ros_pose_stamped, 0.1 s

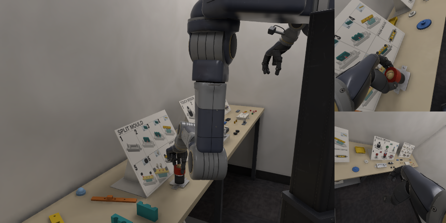R 449 -267 484, 0 0 -100, 100 0 0, 52, tips 15 13 124, 24 80 126, 6 80 125, -10 40 66, -21 39 59. L 451 166 77, 0 -1 -100, -100 -5 0, 44, tips 15 -17 125, 25 -76 126, 6 -76 126, -10 -42 56, -22 -42 51. Base. Camera -525 510 580, 93 -28 -23, -28 -96 0
right_pose: {position: {x: 0.4486, y: -0.2672, z: 0.4844}, orientation: {x: -0.707, y: -0.707, z: 0.000, w: 0.002}}
right_gripper: {position: 0.0521}
right_thumb: {thumb_x: 0.0151, thumb_y: 0.0131, thumb_z: 0.1244}
right_index: {index_x: 0.0239, index_y: 0.0802, index_z: 0.1257}
right_middle: {middle_x: 0.0060, middle_y: 0.0802, middle_z: 0.1254}
right_ring: {ring_x: -0.0099, ring_y: 0.0400, ring_z: 0.0661}
right_little: {little_x: -0.0210, little_y: 0.0390, little_z: 0.0593}
left_pose: {position: {x: 0.4509, y: 0.1655, z: 0.0770}, orientation: {x: 0.725, y: -0.689, z: 0.003, w: 0.002}}
left_gripper: {position: 0.0437}
left_thumb: {thumb_x: 0.0152, thumb_y: -0.0172, thumb_z: 0.1246}
left_index: {index_x: 0.0249, index_y: -0.0755, index_z: 0.1258}
left_middle: {middle_x: 0.0061, middle_y: -0.0762, middle_z: 0.1256}
left_ring: {ring_x: -0.0104, ring_y: -0.0423, ring_z: 0.0559}
left_little: {little_x: -0.0220, little_y: -0.0418, little_z: 0.0506}
base: {forward: 0.0000, left: 0.0000, turn_left: 0.000}

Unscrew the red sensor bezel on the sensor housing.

right_pose: {position: {x: 0.4481, y: -0.2674, z: 0.4845}, orientation: {x: -0.707, y: -0.707, z: 0.000, w: 0.001}}
right_gripper: {position: 0.0520}
right_thumb: {thumb_x: 0.0153, thumb_y: 0.0129, thumb_z: 0.1244}
right_index: {index_x: 0.0238, index_y: 0.0798, index_z: 0.1257}
right_middle: {middle_x: 0.0060, middle_y: 0.0803, middle_z: 0.1254}
right_ring: {ring_x: -0.0102, ring_y: 0.0402, ring_z: 0.0665}
right_little: {little_x: -0.0208, little_y: 0.0390, little_z: 0.0593}
left_pose: {position: {x: 0.4498, y: 0.1655, z: 0.0763}, orientation: {x: 0.834, y: -0.552, z: -0.002, w: 0.002}}
left_gripper: {position: 0.0287}
left_thumb: {thumb_x: 0.0189, thumb_y: -0.0567, thumb_z: 0.1114}
left_index: {index_x: 0.0219, index_y: -0.0538, index_z: 0.1205}
left_middle: {middle_x: 0.0058, middle_y: -0.0543, middle_z: 0.1183}
left_ring: {ring_x: -0.0106, ring_y: -0.0425, ring_z: 0.0558}
left_little: {little_x: -0.0214, little_y: -0.0409, little_z: 0.0510}
base: {forward: -0.0001, left: -0.0001, turn_left: 0.000}
